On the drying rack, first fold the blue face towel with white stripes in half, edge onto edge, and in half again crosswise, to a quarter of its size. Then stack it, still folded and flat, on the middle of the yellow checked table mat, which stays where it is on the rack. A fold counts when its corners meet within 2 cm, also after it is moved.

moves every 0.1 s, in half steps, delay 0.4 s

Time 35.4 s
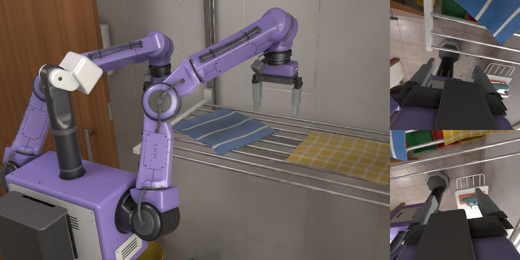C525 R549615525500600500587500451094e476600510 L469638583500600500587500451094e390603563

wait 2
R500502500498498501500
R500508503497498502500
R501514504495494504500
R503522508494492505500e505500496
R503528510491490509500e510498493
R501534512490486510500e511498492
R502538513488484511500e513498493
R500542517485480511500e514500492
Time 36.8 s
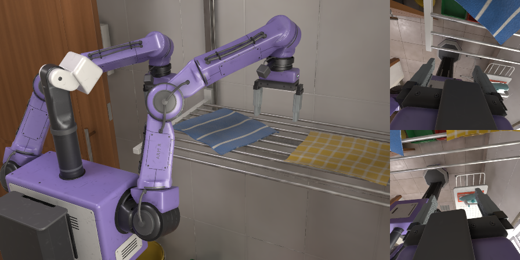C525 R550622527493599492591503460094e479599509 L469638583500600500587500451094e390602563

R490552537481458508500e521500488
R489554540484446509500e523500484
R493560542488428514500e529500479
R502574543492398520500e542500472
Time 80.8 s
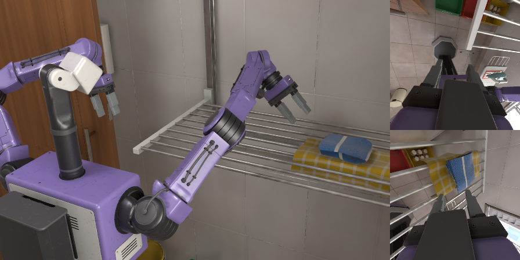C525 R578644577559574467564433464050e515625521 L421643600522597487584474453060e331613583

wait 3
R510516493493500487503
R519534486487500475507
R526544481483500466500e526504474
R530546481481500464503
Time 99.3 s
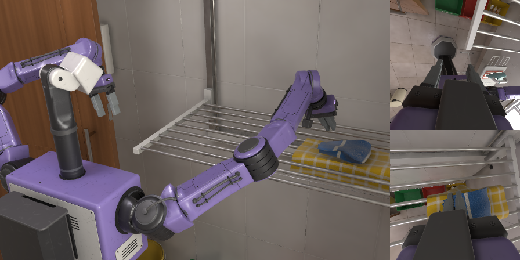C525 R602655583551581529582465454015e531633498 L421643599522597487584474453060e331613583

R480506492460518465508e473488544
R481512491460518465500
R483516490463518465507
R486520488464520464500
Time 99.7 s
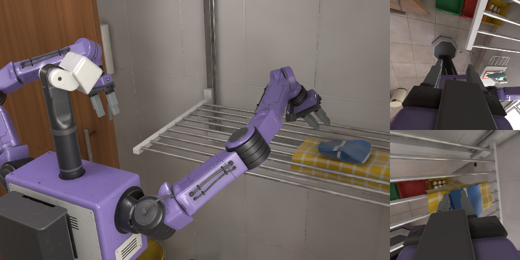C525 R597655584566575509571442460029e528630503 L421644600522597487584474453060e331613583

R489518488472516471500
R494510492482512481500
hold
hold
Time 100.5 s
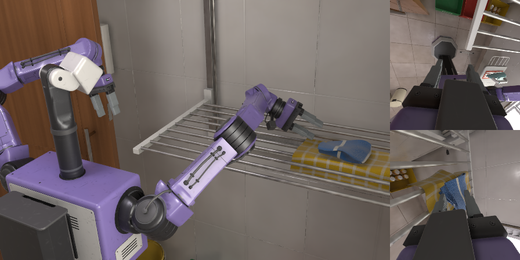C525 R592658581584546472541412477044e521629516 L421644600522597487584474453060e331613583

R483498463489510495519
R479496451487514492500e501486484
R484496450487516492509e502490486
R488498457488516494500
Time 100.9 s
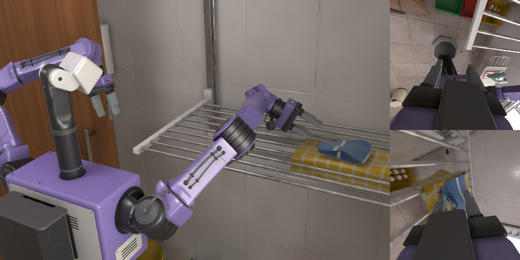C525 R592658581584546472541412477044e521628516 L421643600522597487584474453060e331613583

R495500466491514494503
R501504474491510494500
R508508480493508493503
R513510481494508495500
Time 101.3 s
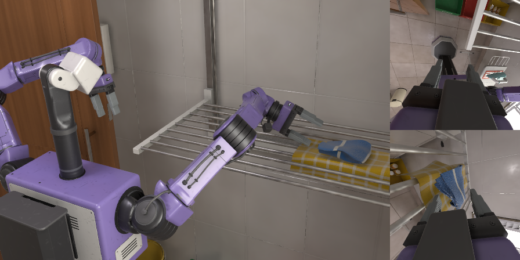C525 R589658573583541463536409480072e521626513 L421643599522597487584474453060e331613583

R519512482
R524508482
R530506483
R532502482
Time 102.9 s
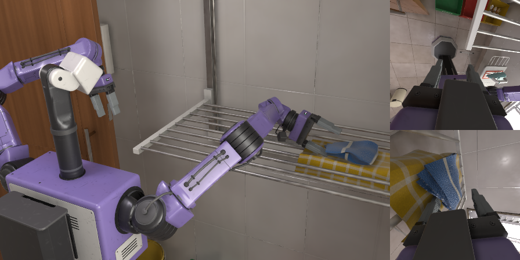C525 R601660562582534454530406483078e525630510 L421643600522597487584474453060e331613583

hold
hold
hold
hold
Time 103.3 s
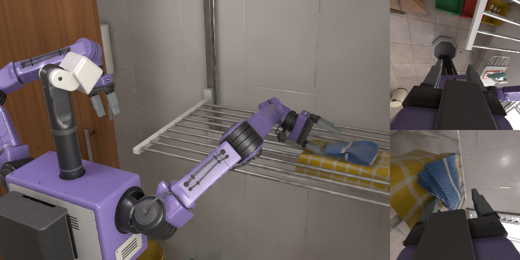C525 R601660562582534454530406483078e525630510 L421643599522597487584474453060e331613583

hold
hold
hold
hold
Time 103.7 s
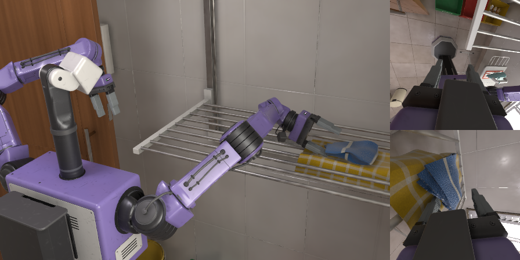C525 R601660562582534454530406483078e525630510 L421643600522597487584474453060e331613583

hold
hold
hold
hold
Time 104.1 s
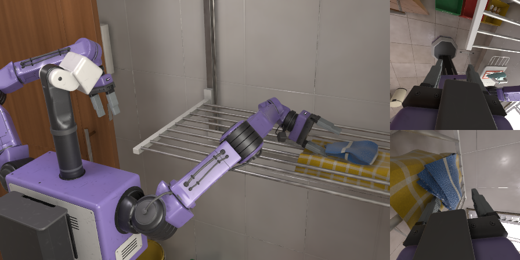C525 R601660562582534454530406483078e525630510 L421643600522597487584474453060e331613583

R504500499500478500500
R507500500500458500500
R507500500500448503500
R506498501501452504497e528502406
R504498502501464504500
R502500503502476506484
R501504504507488510500
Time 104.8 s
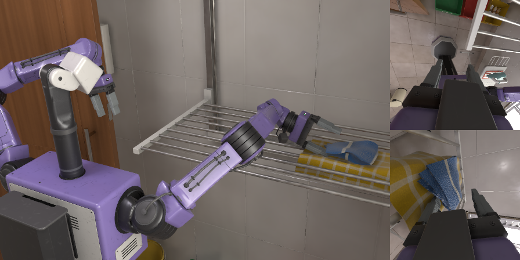C525 R601660562587534465532406488078e527628500 L421644600522597487584474453060e331613583

R498508501512496516483
R497514500519502523500
R496516498526504526485
R494520499526508526500
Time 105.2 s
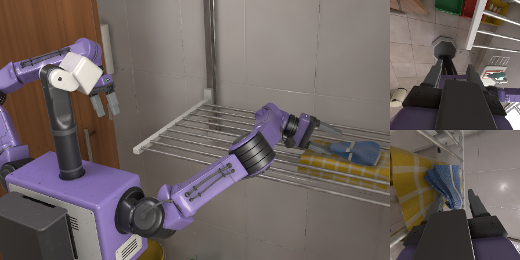C525 R602660562591537484536407494059e530629491 L421643599522597487584474453060e331613583

R491520501526510523485
R488516504522510521500
R488514504519508516494
R491508504513506511500
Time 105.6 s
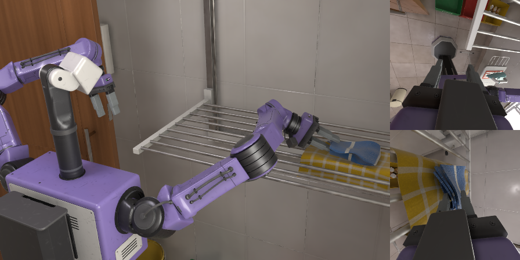C525 R602662562587547487546412485027e531629489 L421643600522597487584474453060e331613583

hold
hold
hold
hold
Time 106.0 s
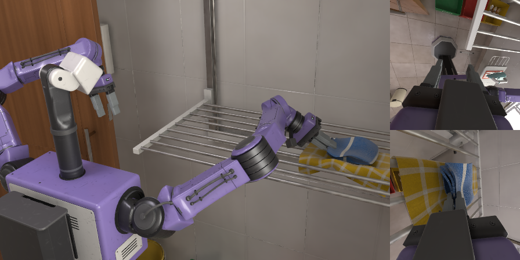C525 R600665563580559491555422470009e531630488 L421643600522597487584474453060e331613583

hold
hold
hold
hold
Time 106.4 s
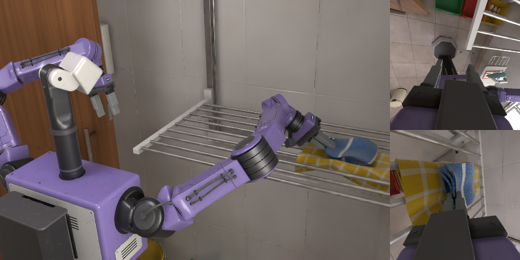C525 R600665563579560491555423469009e531630488 L421643599522597487584474453060e331613583

hold
hold
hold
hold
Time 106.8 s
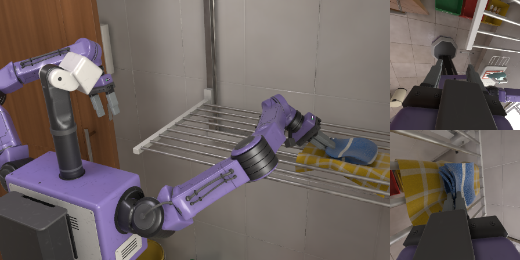C525 R600665563579560491555423469009e531630488 L421643599522597487584474453060e331613583

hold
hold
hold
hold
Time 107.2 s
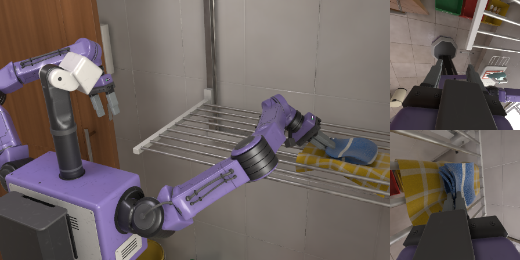C525 R600665563579560491555423469009e531630488 L421643600522597487584474453060e331613583

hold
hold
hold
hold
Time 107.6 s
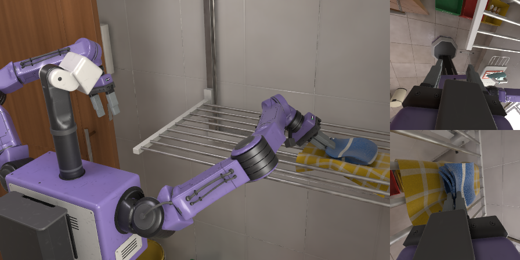C525 R600665563579560491555423469009e531630488 L421643600522597487584474453060e331613583

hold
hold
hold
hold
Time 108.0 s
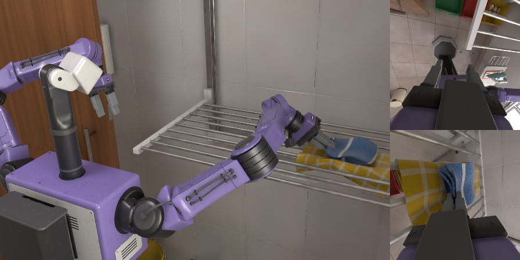C525 R600665563579560491555423469009e531630488 L421643599522597487584474453060e331613583

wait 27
R496504501
R491504504e503504500
R481502508
R475502513
R478502511
hold
hold
hold
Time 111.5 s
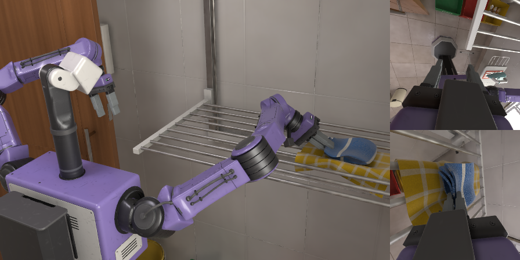C525 R598665564579560491555423469009e531629489 L421643599522597487584474453060e331613583

hold
hold
hold
hold
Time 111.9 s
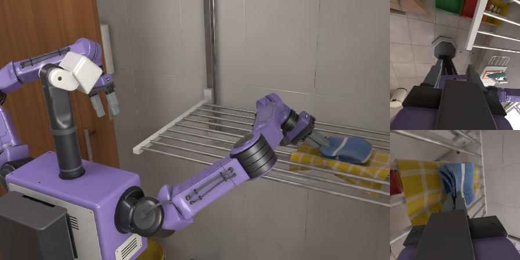C525 R596665565579560491555423469009e531629489 L421644600522597487584474453060e331613583

R502494499501500504500
R502486499502500506500
R503478498502500506500
R503474498502500506500
R506472495
R507472493502502503500
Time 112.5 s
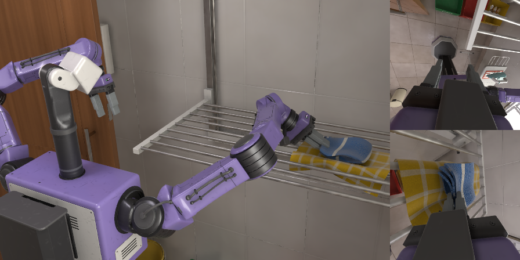C525 R596664565579561491556423469009e530629489 L421643600522597487584474453060e331613583

R509472491
R509474489502500503500
R509482491501500502500
R505490494
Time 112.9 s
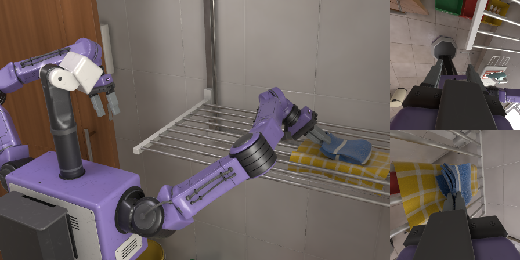C525 R597660565577563492558425468009e530628489 L421643600522597487584474453060e331613583

hold
hold
hold
hold
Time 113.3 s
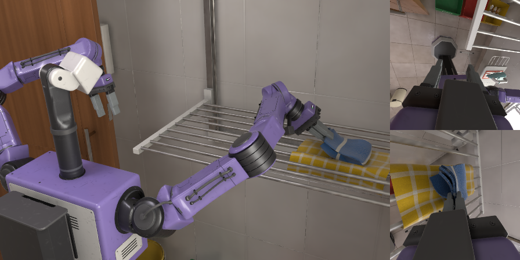C525 R598656563576564492559426467008e530627488 L421643600522597487584474453060e331613583

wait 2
R499502491499500496500
R497506482498500494500
R496510478496500491500
R495514479496500491500e508512477
R493518483495500489500
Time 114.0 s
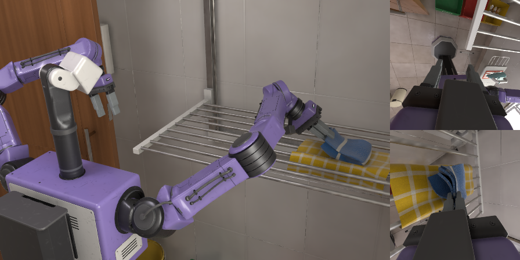C525 R598656563576564492559426467008e530627488 L421643600522597487584474453060e331613583

R491522487493500487500
R489524491491500484500
R488524494491500484500
R488522497491500484500
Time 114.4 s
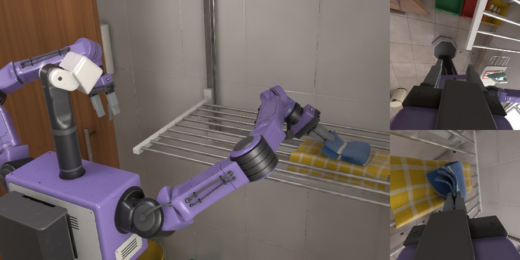C525 R597658560579560491555422469008e531629484 L421643599522597487584474453060e331613583

R490518497491502484500
R492516499492502486500
R493514500493500487500
R496510501496500491500
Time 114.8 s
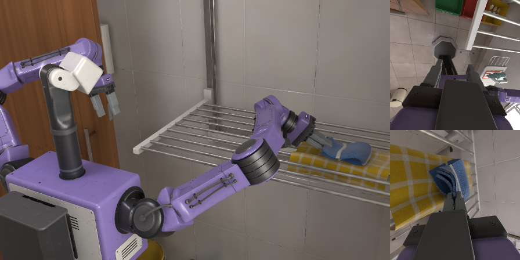C525 R595662558584552488548417473008e531629483 L421643600522597487584474453060e331613583

hold
hold
hold
hold
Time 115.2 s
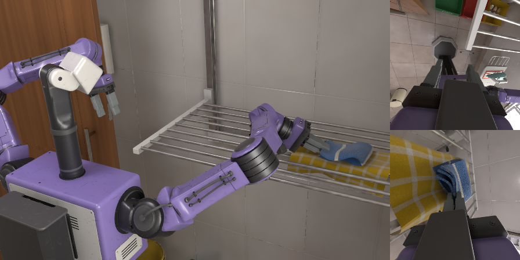C525 R594664558588546486542412476008e531629484 L421643600522597487584474453060e331613583

hold
hold
hold
hold
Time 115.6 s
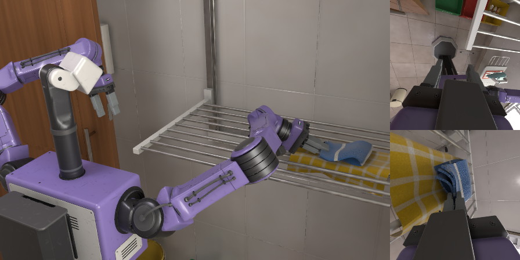C525 R594664558588545486541412477008e531629484 L421643599522597487584474453060e331613583

hold
hold
hold
hold
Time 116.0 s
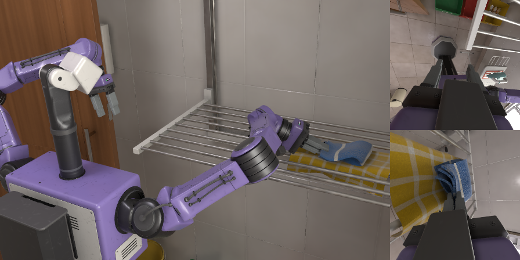C525 R594664558588545486541412477008e531629484 L421643599522597487584474453060e331613583

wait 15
R498492501499500498500
R500486503496502498500
R501480504
R502482506496504498500
R502484506496504498500
R504486509496504498500
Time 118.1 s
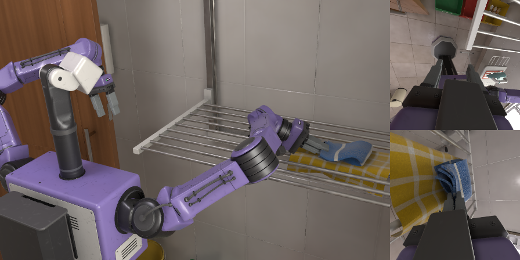C525 R594664558588544486541412477008e530628485 L421643599522597487584474453060e331613583

R507488513496506498500
R507490517497506500500
R508492521497508500500
R508494521496508501500
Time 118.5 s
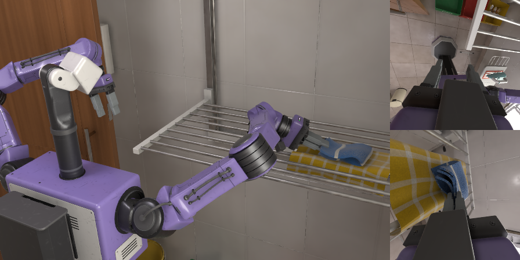C525 R594661559588543483539411478008e529627487 L421643600522597487584474453060e331613583

R506498515
hold
hold
R500498500
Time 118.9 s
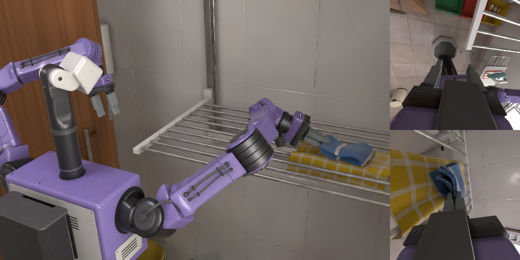C525 R596660562588543479539410478008e528626494 L421643599522597487584474453060e331613583

Re504506499
hold
hold
hold
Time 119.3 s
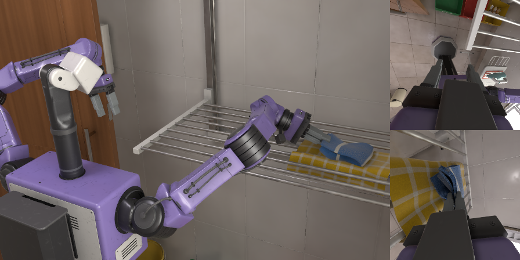C525 R596659564587543476539410479008e527626496 L421643600522597487584474453060e331613583

hold
hold
hold
R499506498500500497500
